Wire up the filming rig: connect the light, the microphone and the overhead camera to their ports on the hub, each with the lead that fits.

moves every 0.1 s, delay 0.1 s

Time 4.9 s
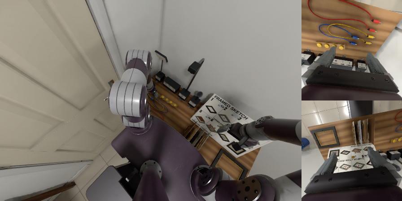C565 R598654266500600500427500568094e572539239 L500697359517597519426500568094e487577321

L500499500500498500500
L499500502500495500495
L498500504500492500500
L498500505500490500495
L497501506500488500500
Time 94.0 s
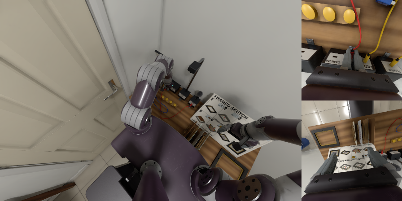C564 R598654266500600500427500568094e571538239 L537724388514598514428500569011e513608348

L501499503
L501498502
L502498503
L502498503501500499500
hold
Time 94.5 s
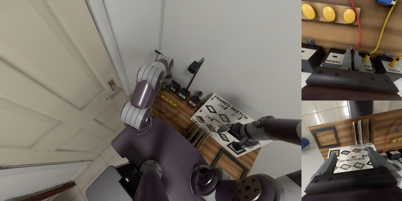C564 R598654266500600500427500568094e571538239 L537724388514598514428500569011e513608348

L502498503
L503498503
L503498504500500500500
L504498504
L504498504501500500500
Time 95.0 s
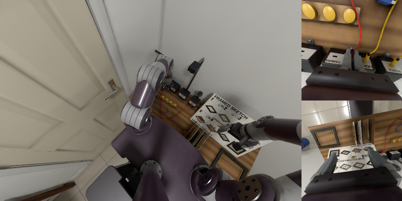C564 R598654266500600500427500568094e571538239 L538724388514598513428501569011e514608348

L504498504501499500500
L504498505500500500500
L504499505500500500500
L504499505
L503499504500500501500
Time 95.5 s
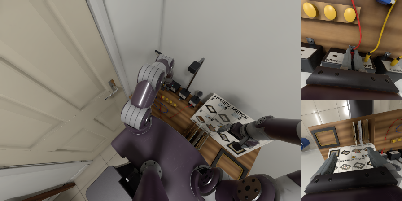C564 R598654266500600500427500568094e571538240 L538724389512599511428501569011e515608349

L503499504
L503499504
L503499504501499500500
L504499504500499501500
L504499505
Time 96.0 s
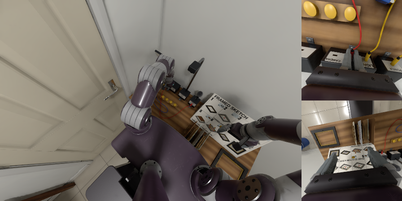C564 R598654266500600500427500568094e571538240 L538724389510599510427500569011e515609349

hold
L500500500500500500500
hold
hold
hold
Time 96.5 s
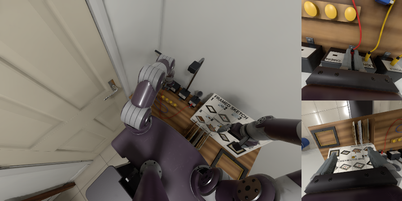C564 R598654266500600500427500568094e571538239 L538724389509599509427500568011e515608349

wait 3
L500500499
hold
L499500499
hold
L499500498
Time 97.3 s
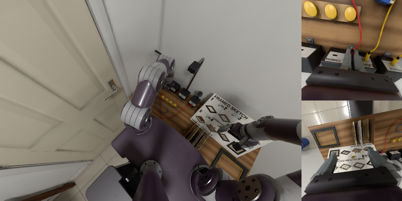C564 R598654266500600500427500568094e571538239 L538724388509599510427500569011e515608349

hold
hold
L498500498
hold
hold
L498500497
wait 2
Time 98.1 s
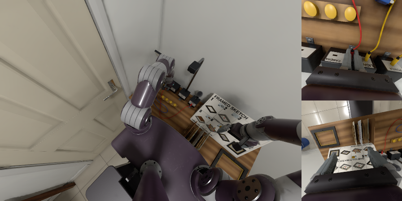C565 R598654266500600500427500568094e570538239 L538724388510599510427500569011e515608348

hold
hold
L499499499500500500500
hold
hold
hold
L500499499500500500500
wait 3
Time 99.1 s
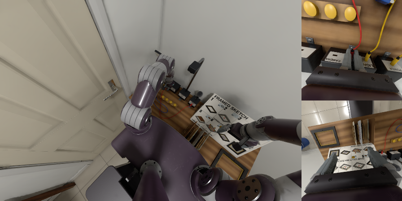C565 R598654266500600500427500568094e571538239 L538724388510599510427500569011e515608348

L499499499500500500516
hold
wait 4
L500498499
L498494497
L496488495499500501500
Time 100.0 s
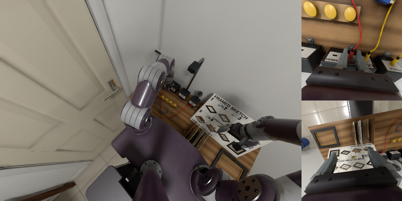C565 R598654266500600500427500568094e571538239 L538723388510599510427500569027e515607348

L496482495
L497479496
L498482497
L498487498
hold
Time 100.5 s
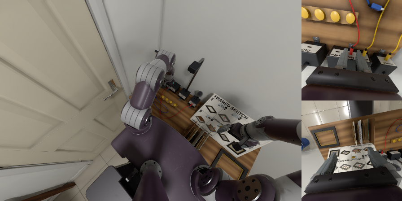C565 R598654266500600500427500568094e571538239 L536715386509599509427500569027e514599347

L500498499
L500499499
hold
L499499499500499500500
L498498498500497500500
L496498497500495500500
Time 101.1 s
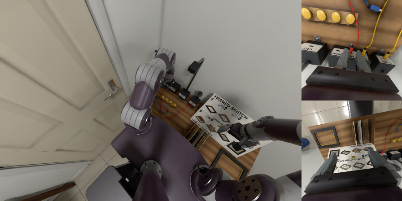C565 R598654266500600500427500568094e571538239 L536713386509599509426500568027e514598347

L494498497499492500500
L492497496499489501504
L490496494499487501500
L489497493499485501500
L488497493499484501500
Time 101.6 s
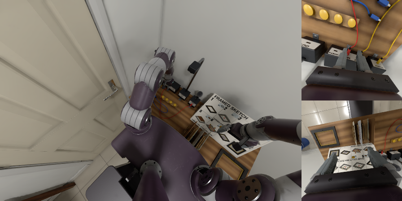C565 R598654266500600500427500568094e571538239 L532712384506599509416500554031e513596347

L488497493498484501500
L489498493498484501500
L489499494499483500500
L488499494499483500500
L488499493498484501500
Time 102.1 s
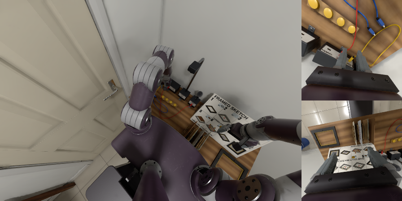C565 R598654266500600500427500568094e571538239 L526712381503600508403501525031e511593346

L489500493498484501500
L489502494499484500500
L489503494499484499500
L490503494499484499500
L490504494499484500500
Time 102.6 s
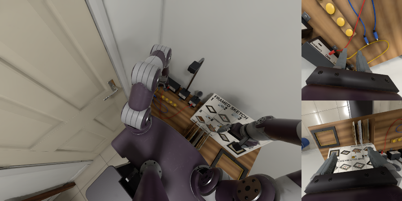C565 R598654266500600500427500568094e571538239 L520713378501600506400501493031e508593347

L489505494499484500500
L490506495499484500500
L490507495499484500500
L490508495499484499500
L490509495499484499500
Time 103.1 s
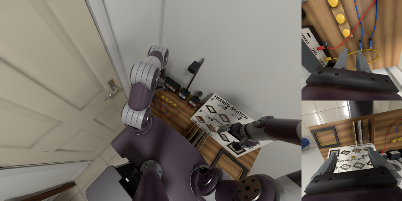C565 R598654266500600500427500568094e571538239 L514717375500600503408501460031e505596348

L491510495499484500500
L491510495499484500500
L492508496499486500500
L494507496499489500500
L495505497500492499500
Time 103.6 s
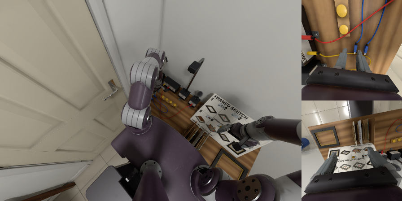C565 R598654266500600500427500568094e571538239 L510722374500600501423500437031e502599349

L496503498500495499500
L498501498500497500500
hold
hold
hold
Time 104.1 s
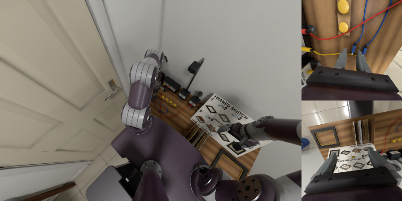C565 R598654266500600500427500568094e571538239 L508724373500600500429500430031e501601350

L500501499500501500500
L500503498
L500505498
L500506498500501500500
L500508498
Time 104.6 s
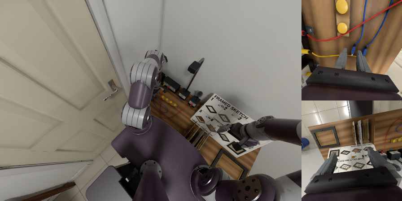C565 R598654266500600500427500568094e571538239 L508726373500600500428500430031e502602350

L500510498500501500500
L500509498
L500507499
L500504500
L500503499
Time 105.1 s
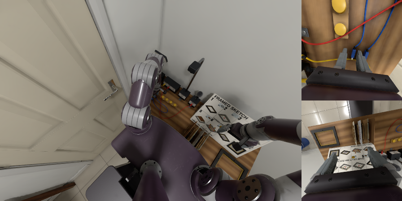C565 R598654266500600500427500568094e571538239 L508731372500600500427500431031e502607351

L501501500
L502500501
L503498501
L502497501
L502497502
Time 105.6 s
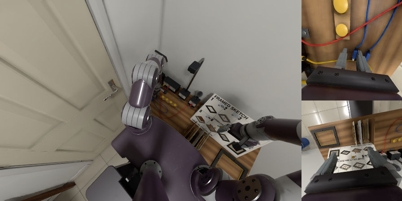C565 R598654266500600500427500568094e571538239 L509732373500600500427500431031e502609351

L502497502
L502497501
L502498501
L502498502
L503498502
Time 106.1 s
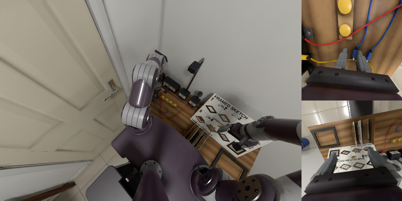C565 R598654266500600500427500568094e571538239 L510731374500600500427500431031e503608351

L503499501
L502500501
L502500501
L502500501
L502500502
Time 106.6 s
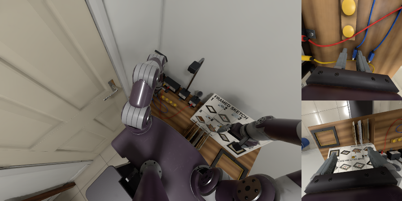C565 R598654266500600500427500568094e571538239 L512731375500600500427500431031e504609351

L502500502
hold
hold
hold
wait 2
L499498498
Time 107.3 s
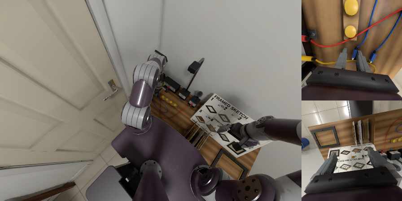C565 R598654266500600500427500568094e571538239 L513731376500600500427500431031e504609351

L497497497501501500500
L497495497
L499494498
L498495497500500500503
L497497496
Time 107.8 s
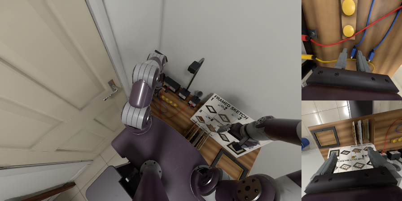C565 R598654266500600500427500568094e571538239 L512729375500600501427500432034e504607351

L496498496500500500494
L496499496
L496499496
L496498495
L496498495
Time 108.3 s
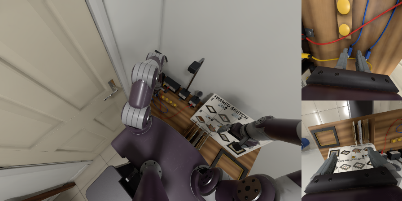C565 R598654266500600500427500568094e571538239 L509729373500600501427500432028e502606350

L496498496
L497499497
L499500498500499500503
L500501499
L500500500500500500497
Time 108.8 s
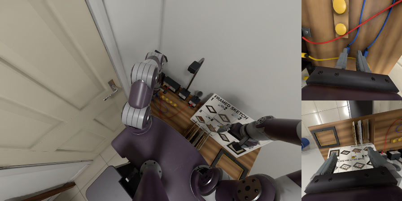C565 R598654266500600500427500568094e571538239 L508729372500600500427500431031e502605350

L500500499
hold
hold
L499500500
hold
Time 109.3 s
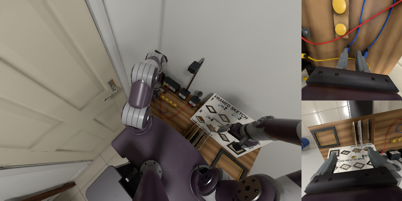C565 R598654266500600500427500568094e571538239 L508730372500600500427500432026e502606350

L500500499
L500500499
L500501499
hold
L500499499
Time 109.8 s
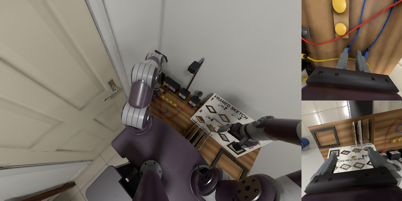C564 R598654266500600500427500568094e571538239 L508730373500600500427500432026e502607351

hold
hold
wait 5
L500500499
L501500500
hold
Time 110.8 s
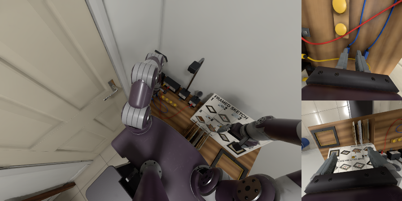C564 R598654266500600500427500568094e571538239 L509730373500600500427500432026e502607351

L501499501
L502499502
hold
L501500500
L502499501
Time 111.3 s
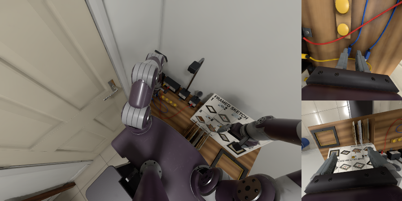C565 R598654266500600500427500568094e571538239 L509730373500600500427500432026e502607350

L502500501
L502500502
L502500502
L502501501
L502501501
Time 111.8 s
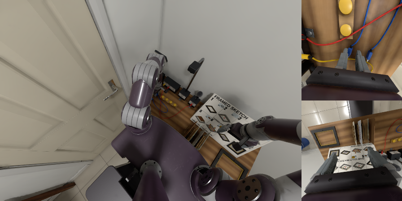C564 R598654266500600500427500568094e571538239 L511730375500600500427500432026e503607351

L501501501
L501502500
L501502500
L500502500
L501501501
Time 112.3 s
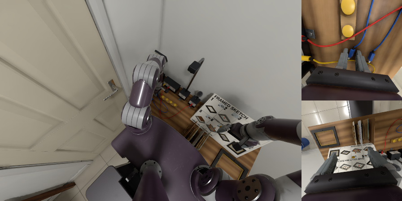C565 R598654266500600500427500568094e571538239 L512732375500600500427500432026e504609351

L501501500
L501501500
L501502500
L501502500
L501501501
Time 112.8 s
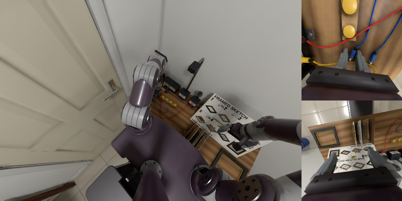C565 R598654266500600500427500568094e571538239 L512733376500600500427500432026e504611351

hold
hold
hold
L499499498502501502500
L499499498503502503503
L500499498505502504500
